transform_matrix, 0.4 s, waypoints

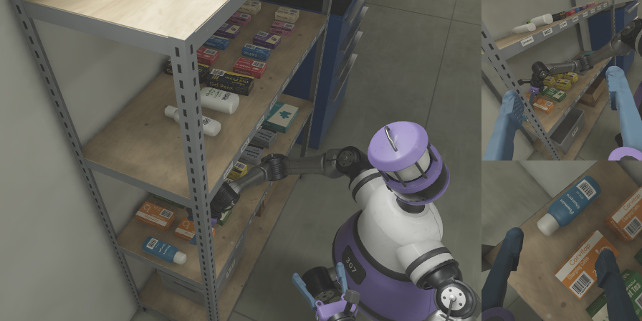R 610 -338 161, 56 -11 -82, -19 -98 0, 88. L 388 111 480, -9 -99 -7, -100 9 -1, 100. Camera 737 514 1404, -23 -65 -72, -94 34 0
right matrix: 0.806 -0.189 0.561 0.610 -0.157 -0.982 -0.106 -0.338 0.571 -0.002 -0.821 0.161; gripper: 0.088
left matrix: -0.014 -0.996 -0.091 0.388 -0.070 0.092 -0.993 0.111 0.997 -0.008 -0.071 0.480; gripper: 0.100

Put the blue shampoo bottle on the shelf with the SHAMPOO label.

right matrix: 0.638 -0.583 0.503 0.713 -0.507 -0.810 -0.295 -0.350 0.580 -0.067 -0.812 0.073
left matrix: -0.014 -0.996 -0.092 0.388 -0.069 0.093 -0.993 0.111 0.998 -0.008 -0.070 0.480
